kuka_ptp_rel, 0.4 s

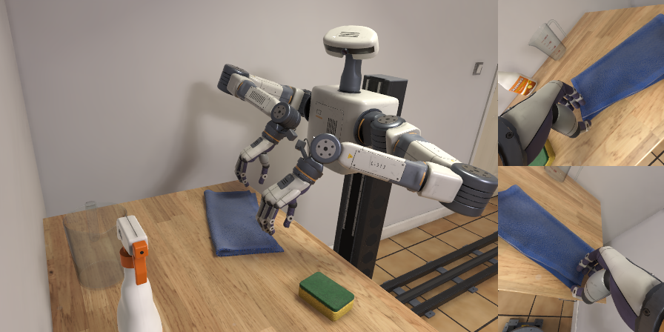R joints 108 4 -98 107 -106 92 -65, 450 81 62, -5 1 -100, 98 -20 -5, 32, tips 15 23 124, 21 70 126, 4 71 125, -13 71 121, -28 73 109. L joints 72 77 -62 118 75 -71 30, 507 330 61, -5 1 -100, -98 20 5, 32, tips 15 -23 124, 21 -70 126, 4 -71 125, -13 -71 122, -28 -73 109. Torso joints 628. Camera 915 981 521, -41 -83 -38, -90 43 4

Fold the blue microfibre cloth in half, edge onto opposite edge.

R: PTP_REL {A1 -2.80, A2 0.17, A3 -2.62, A4 -1.30, A5 -2.58, A6 -2.53, A7 -0.35}
R: GRIP(31.8)
L: PTP_REL {A1 0.83, A2 -1.49, A3 -5.69, A4 -2.32, A5 -1.98, A6 3.46, A7 0.21}
L: GRIP(32.2)
